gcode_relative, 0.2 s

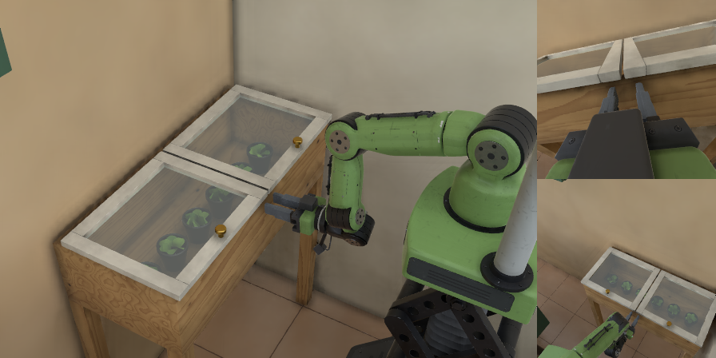R 493 -22 780, 100 1 -9, 1 -100 0, 34. Camera -37 1013 1838, 36 -68 -64, -88 -48 2

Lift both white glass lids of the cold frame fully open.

G91 G1 X4.3 Y-0.4 Z0.4
